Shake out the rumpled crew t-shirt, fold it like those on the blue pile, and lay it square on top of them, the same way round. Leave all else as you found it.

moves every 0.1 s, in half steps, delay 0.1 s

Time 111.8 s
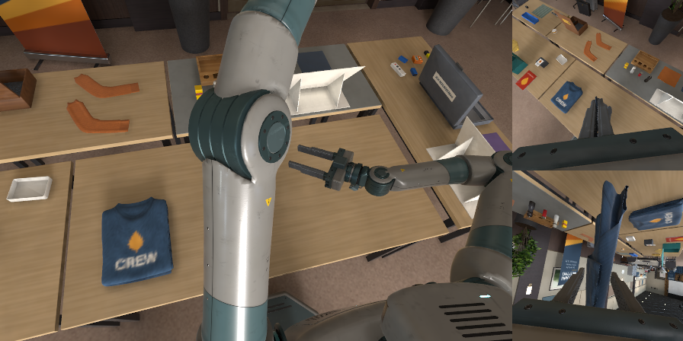C560 R546688374415526546452500412063e685652342 L502594392459588525552500585003e501566300

R452502518502518499497
R443504522502520499500
R440504522502522499496
R437502521500522500500
R439502523501522502500
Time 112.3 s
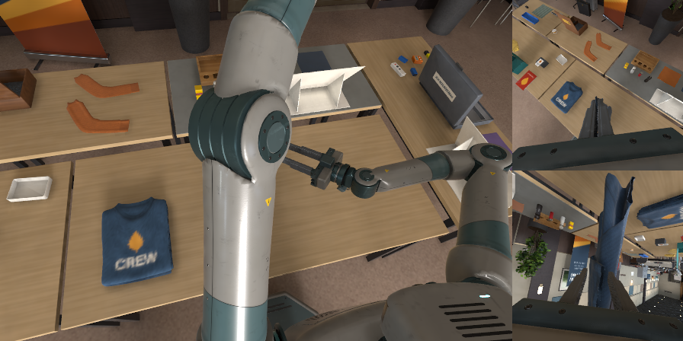C560 R537689379421526555443500418049e673654350 L502594392459588525552500585003e501566300

R440504524500520500500
R442508528500514500500
R443510534
R449512535
R458512531
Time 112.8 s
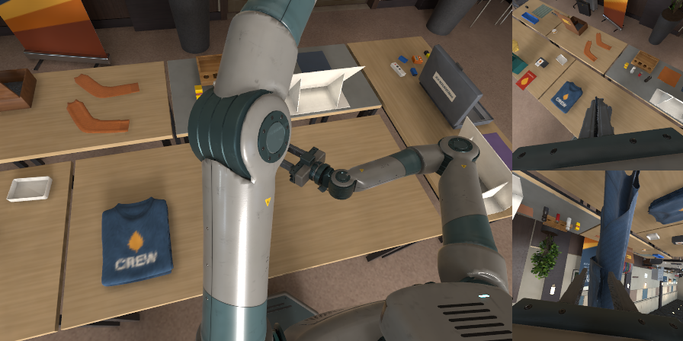C560 R526690384428526564434500425049e656658357 L502594392459588525552500585003e501566300

R467508523
R480504513502502499500
hold
hold
hold
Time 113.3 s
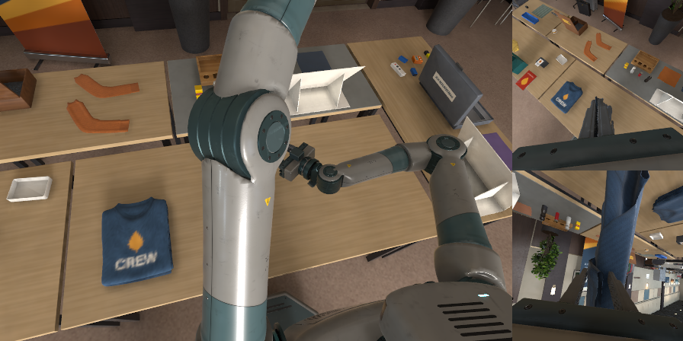C560 R520692389428526565433500426049e649659359 L502594392459588525552500585003e501566300

hold
hold
hold
R499500498
hold
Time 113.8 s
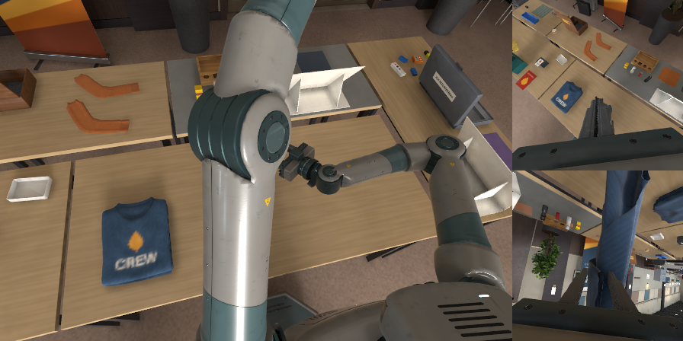C560 R520692390429526565433501426049e649659359 L502594392459588525552500585003e501566300

hold
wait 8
R500498496500500500483
hold
hold
hold
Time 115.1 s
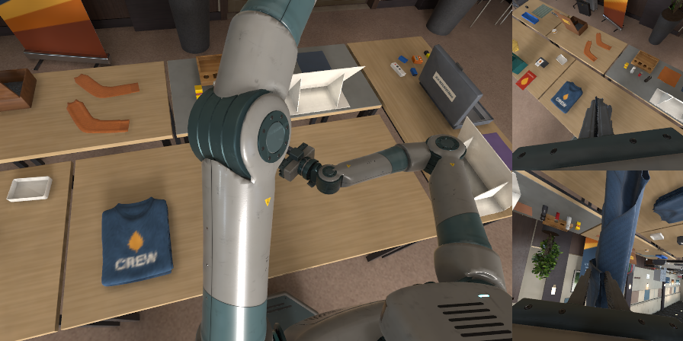C560 R520692390429526565433500426032e649659359 L502594392459588525552500585003e501566300

R499498498500500500490
R499498498500500500490
R499498498500500500492
hold
R498498497500500500493
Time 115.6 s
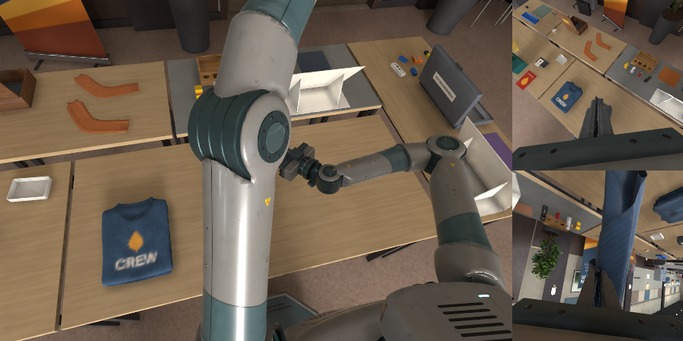C560 R520692390429526565433500426014e649659359 L502594392459588525552500585003e501566300

R498498497500500500493
R498498497500500500495
hold
hold
hold
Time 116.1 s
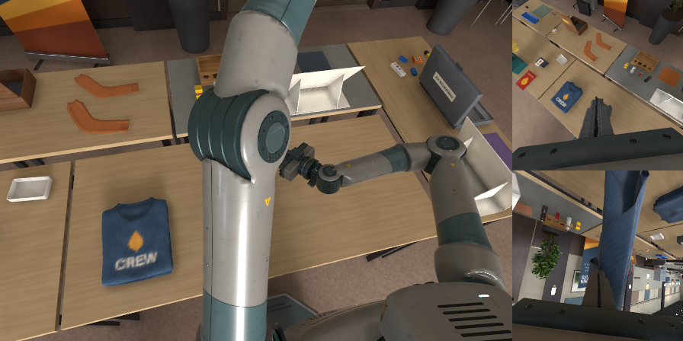C560 R520692390429526565433500426003e649659359 L502594392459588525552500585003e501566300

hold
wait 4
R504494495500492500500 L496500493502498496500
R510488494500484500500 L495502492505496492500
R518482491500472500500 L491504489509494487500
R524476489500462500500 L489508486511492484500
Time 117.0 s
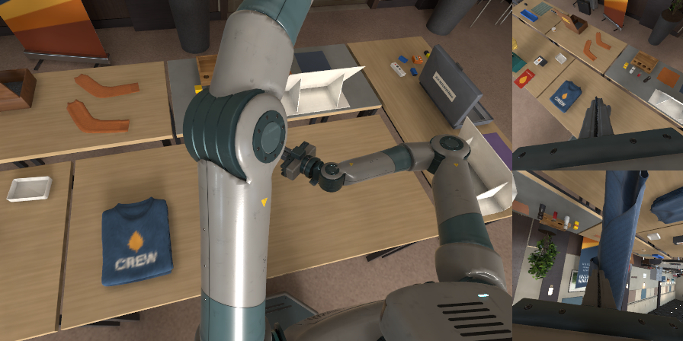C560 R521692390426526561436500423003e652658359 L502595392461589525551498586003e500566300

R529470489500456500500 L486508485513490482500
R532468487500454500500 L486510485513490480500
R534468486500452500500 L484510486513490480500
R535468487500452500500 L484512486513490480500
R535468487500450500500 L484512486513488480500
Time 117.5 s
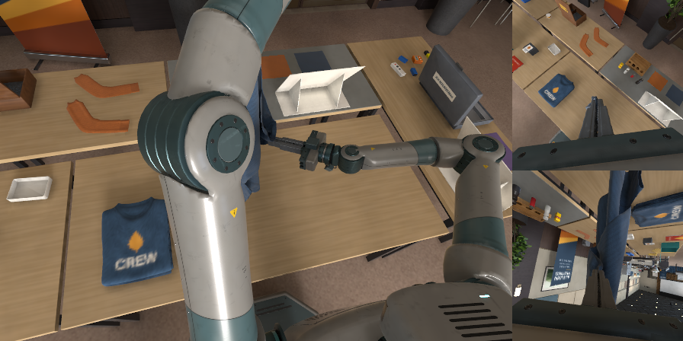C560 R527687388411526537461500408003e667650353 L499597390470590531544485588003e490562294

R536468486500452500500 L486510485514488481500e439502482
R538468485500452500500 L486508485514490481500e439504482
R540468484500452500500 L486508485514490481500e440504481
R540468484500452500500 L484508486513490480500e446502478
R540466484500452500500 L484508486513490480500
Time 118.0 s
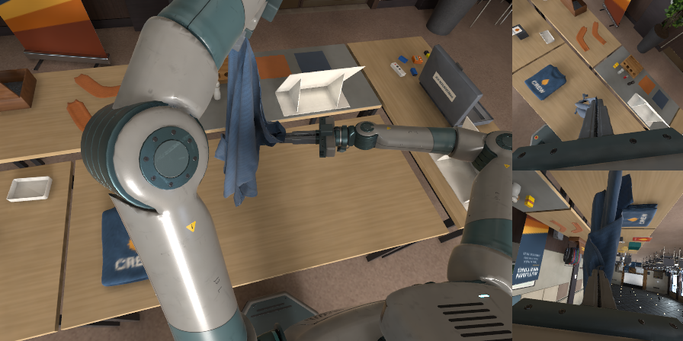C560 R534681387404526507493500400003e674641349 L497600388478590537535471589003e477561288

R540466484500452500500 L484508486513490480500
R541464486502452499500 L485510484513490480500
R544460486502456496500 L484512482510488479500
R546456487504462491500 L484514479508488476500
R553448490504474481500 L483518473500484469500
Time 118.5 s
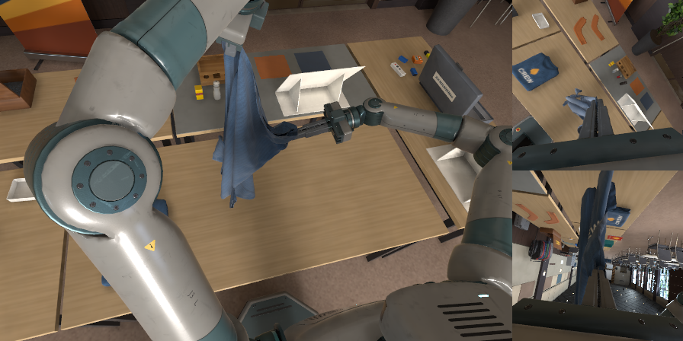C560 R543674385406527477524501403003e672636350 L494602386487589544524460588003e467561282

R558440494508486471500e494410487 L482524469494482464500
R563432498511494465500e503394475 L482528464490480462500
R567428500512498464500e503386467 L482528461489480460500
R568426499514500463500 L481528460488480458500
R567424497513500461500 L480530458488480458500
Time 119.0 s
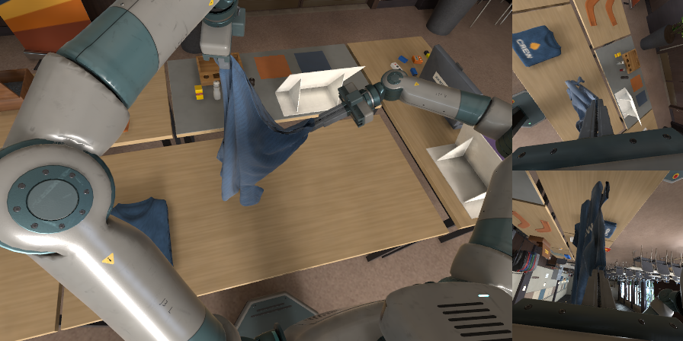C560 R555662385416545472532500405003e673620346 L491607381504592540502460592003e455564278

R563424498513500461500 L481532460488480458500
R559424500513500461500 L484532460489482460500
R554426499516502461500e485424469 L486530464489484464500
R547428499520504464500e487430468 L487528465491486470500
R538428500525508465500e486430464 L486528466
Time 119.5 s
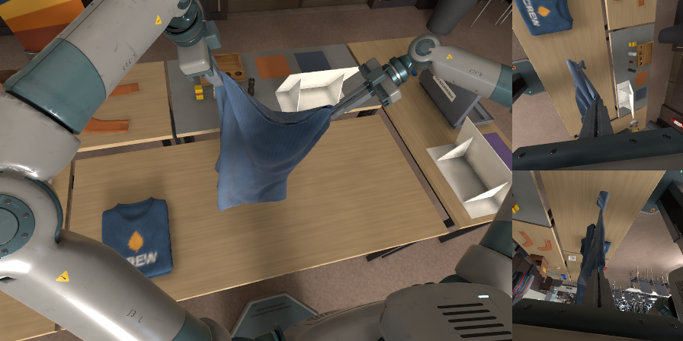C560 R567647385430568477532501405003e673600338 L488614374524591534481470593003e441571273

R532428501529510467500e487432461 L487530465
R526430500533512470500e487436461 L488530467
R522432500533512470500e484436460 L490528469
R519434500536512470500 L491528470
R517436501534512471500e475436461 L489528471
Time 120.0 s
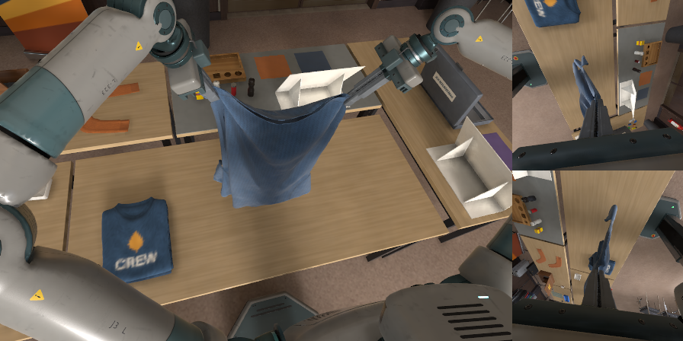C560 R572634385446584497526514405003e672587330 L485620368528590533476473593003e434575268

R515442502529512475500e478450469 L491526475e474522493
R512452500522510479500e480466480 L493520478e476524499
R507468500516506488500
R504482500
hold
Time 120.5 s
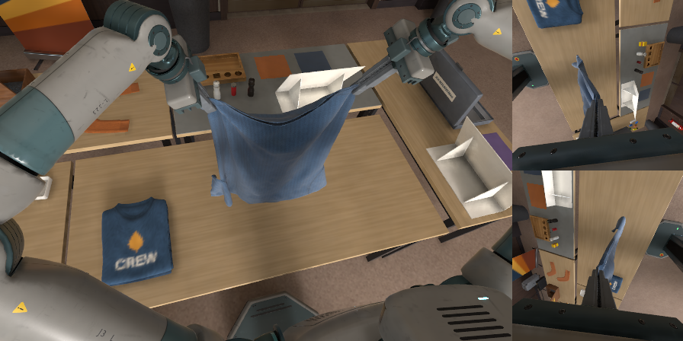C560 R574624386459590515523526406003e669577323 L483624364528590533476473593003e429578265

R503496498502500499500
hold
hold
hold
R501498497
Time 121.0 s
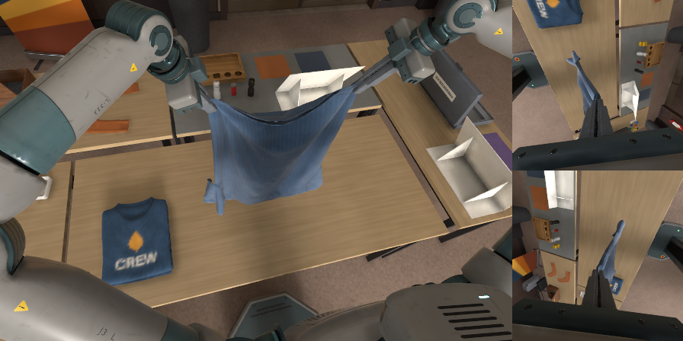C560 R575624386460590516523527407003e668577323 L484624364528590533476473593003e429579265

hold
hold
L503498498
hold
hold
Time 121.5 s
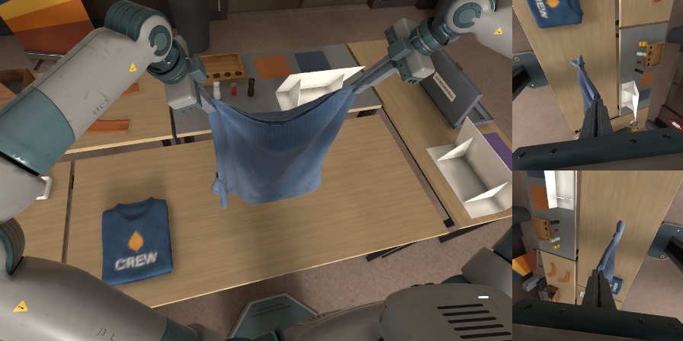C560 R575624386460590516523527407003e668577323 L484624364528590533476473593003e429579265

hold
hold
hold
hold
hold
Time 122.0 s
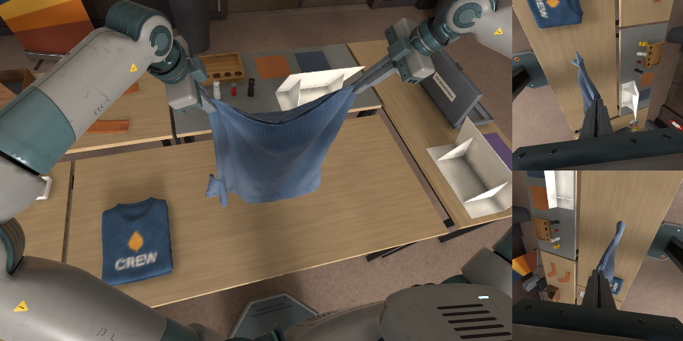C560 R575624386460590516523527407003e668577323 L484624364528590533476473593003e429579265

hold
hold
hold
hold
hold
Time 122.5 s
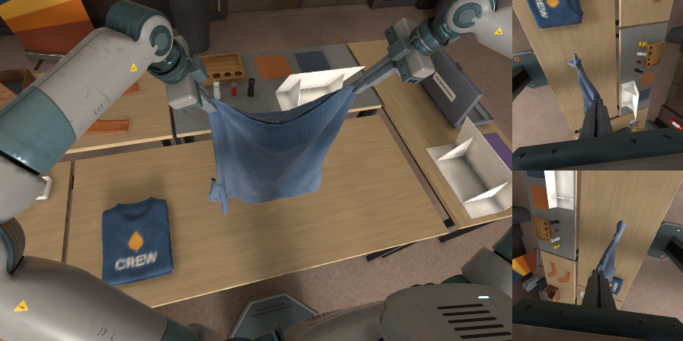C560 R575624386460590516523527407003e668577323 L484624364528590533476473593003e429579265

hold
hold
hold
hold
hold
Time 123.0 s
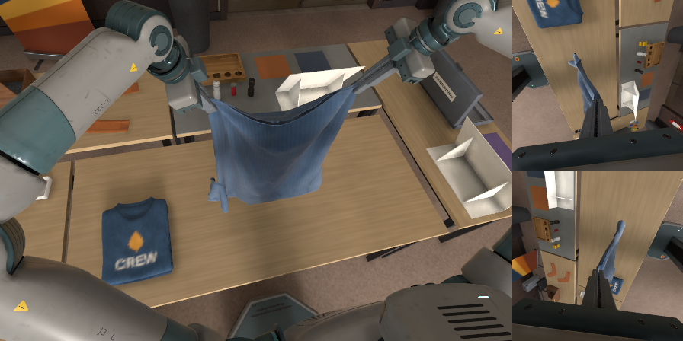C560 R575624386460590516523527407003e668577323 L484624364528590533476473593003e429579265

hold
hold
hold
hold
hold
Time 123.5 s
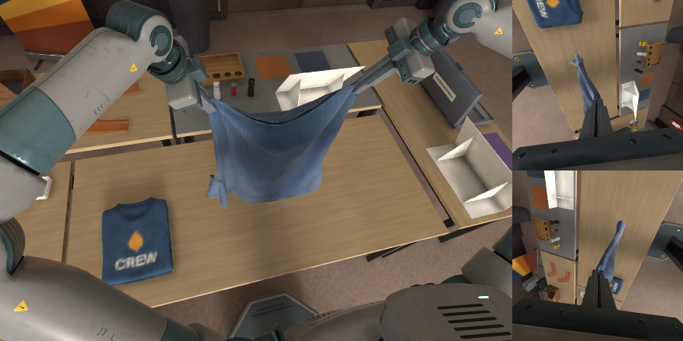C560 R575624386460590516523527407003e668577323 L484624364528590533476473593003e429579265

hold
hold
hold
hold
hold
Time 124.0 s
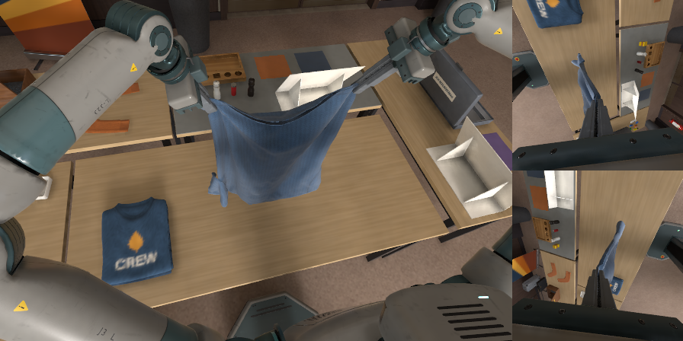C560 R575624386460590516523527407003e668577323 L484624364528590533476473593003e429579265

hold
hold
hold
R506498498 L494498494
R511498498 L488498493
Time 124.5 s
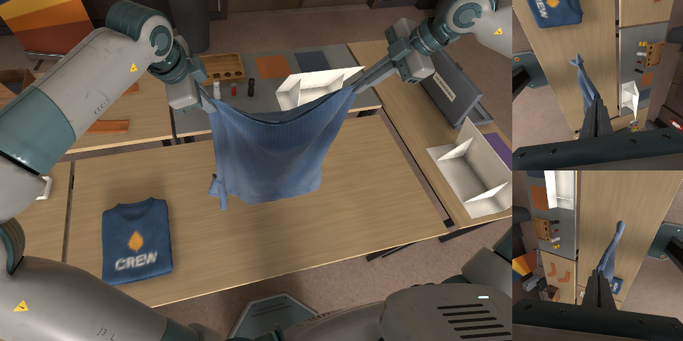C560 R575624386460590516523527407003e668577323 L484624364528590533476473593003e429579265

R514496500 L486498493
R515488505 L485492498
R503448531 L482452523
R490404563 L479406556
R480380579e393472537 L477380576
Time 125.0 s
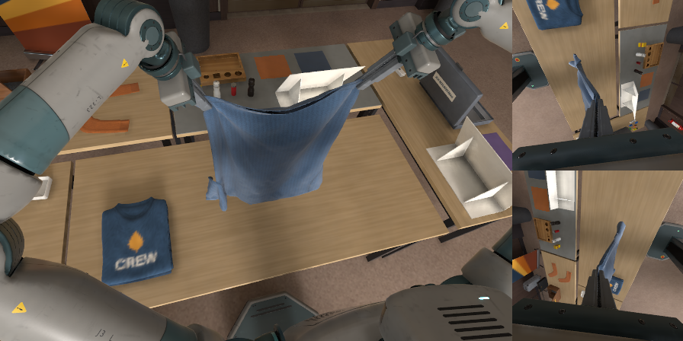C560 R577620389460590516523527407003e669577323 L481621365529590533476473593003e428579265

R480406565 L485408562
R489460531 L493460530
R503534479 L504538481e483508485
R517596437 L514600441e447526453
R524640411 L520644416e426542440
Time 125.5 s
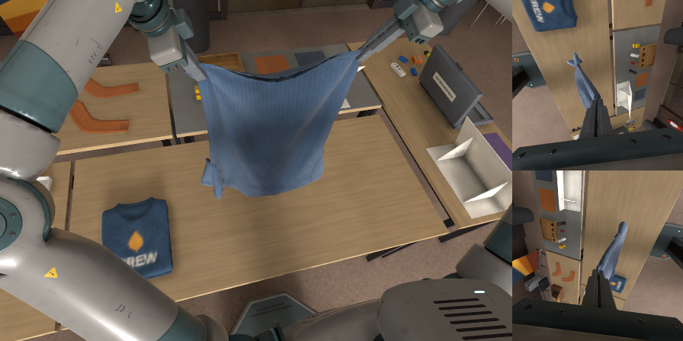C560 R574611398460590516523527407003e657574327 L478612374528590533476473593003e436576274

R523632417 L520636423
R513590446 L514592451
R502516492 L503518493
R494438535e456484514 L490438537
R488378562e420466520 L483374566
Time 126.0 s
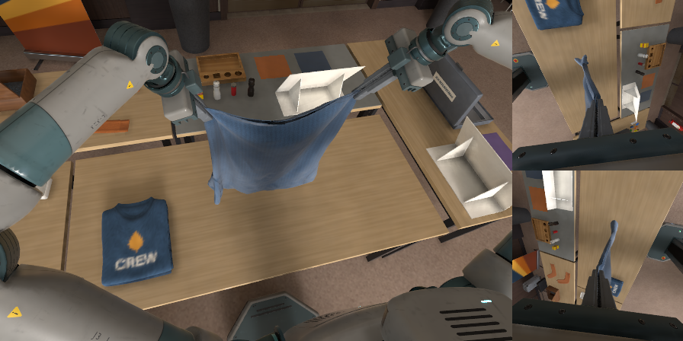C560 R577628387460590517523527407003e671580323 L481630364528590533476473593003e425582265

R486350571e397460525 L480346577
R488378552 L486376556
R493432523 L496430527
R505518485 L506516484
R512592452 L514590448e451524460
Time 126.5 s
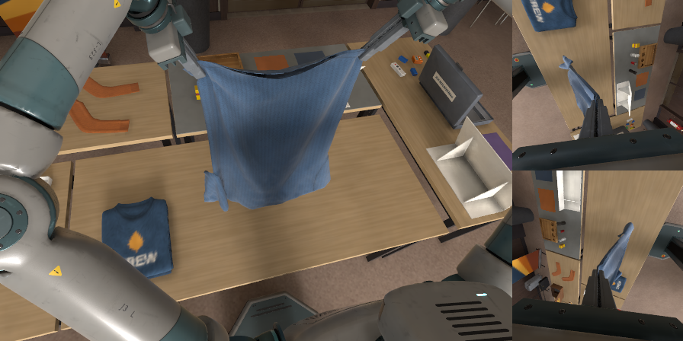C560 R575608398460590516523526406003e657574327 L478609376528590533477474594003e437576275

R519644429e588540486 L518642424e426540440
R517642430e578540488 L518640424e433542448
R513598449 L515598445
R506536472 L509536470
R501476490 L504476488
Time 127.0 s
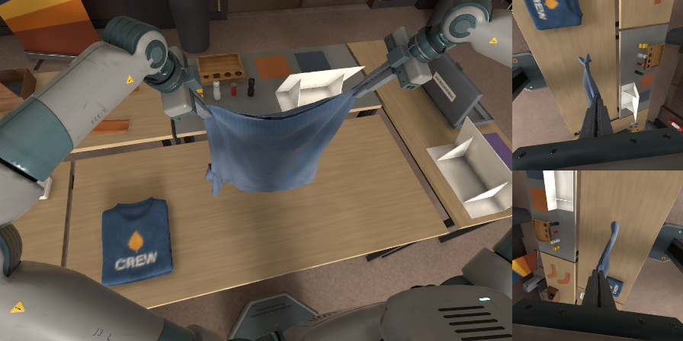C560 R577630387460590517523528407003e671579324 L481631364528590534476472593003e426582265

R500450496 L503448493
R498454494 L503452493
R500472493 L502470492
hold
hold
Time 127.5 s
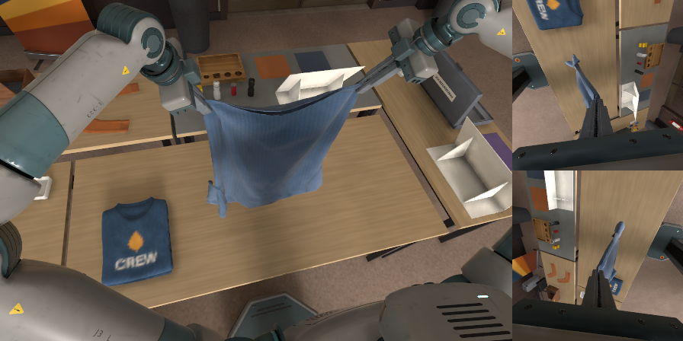C560 R577624387460590516523527407003e670578323 L481625363528590533476473593003e427580265

hold
hold
hold
hold
hold
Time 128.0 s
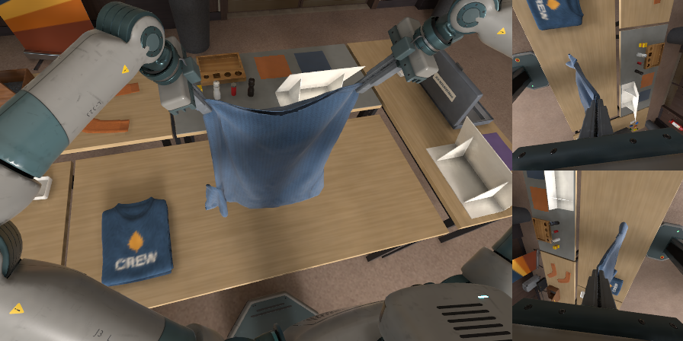C560 R577624387460590516523527407003e670578323 L481625364528590533476473593003e427580265

hold
R504496495 L502496496
L502498496
L502498496
hold
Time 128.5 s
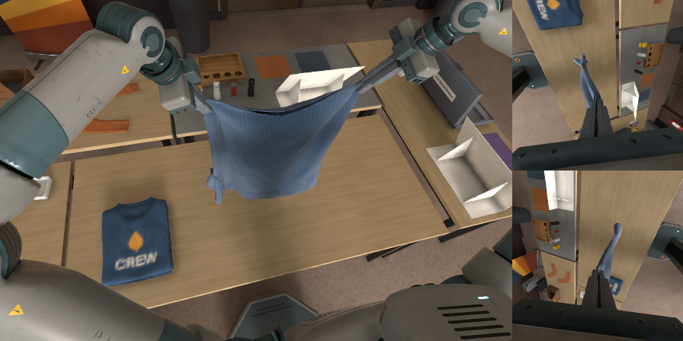C560 R577624387460590516523527407003e670578323 L481625363528590533476473593003e427580265

hold
hold
hold
hold
hold
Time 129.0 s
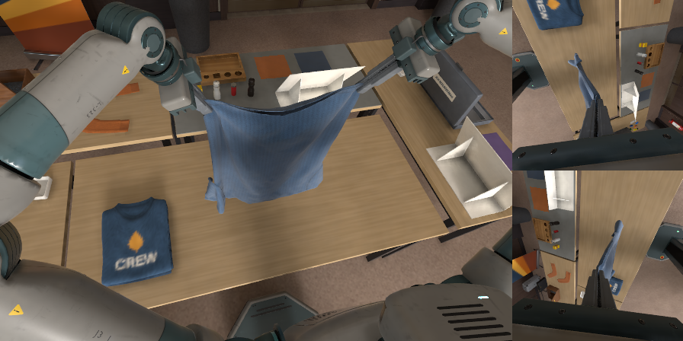C560 R578624387460590516523527407003e670578322 L481625363528590533476473593003e427580264

hold
hold
hold
hold
hold
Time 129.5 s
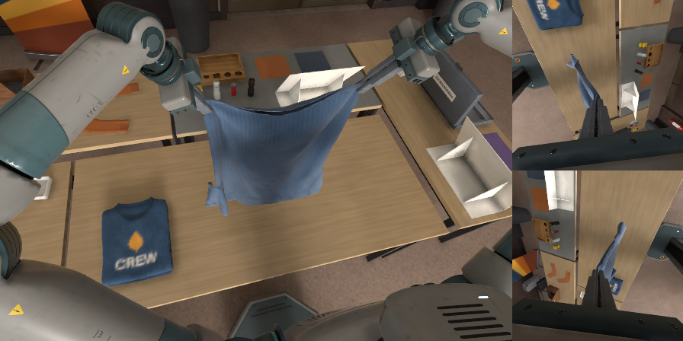C560 R578624387460590516523527407003e670578323 L481625363528590533476473593003e427580264

hold
hold
hold
hold
hold
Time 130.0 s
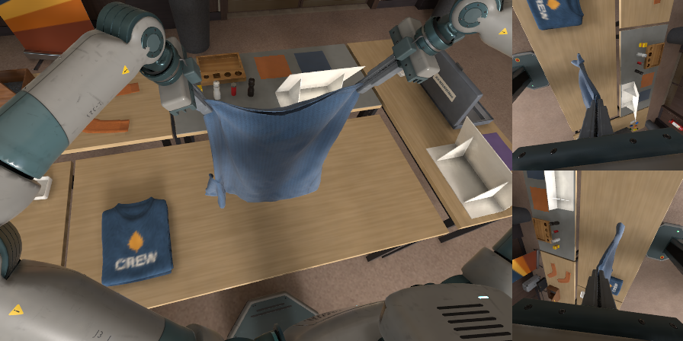C560 R578624387460590516523527407003e670578323 L481625363528590533476473593003e427580264

hold
hold
hold
hold
hold
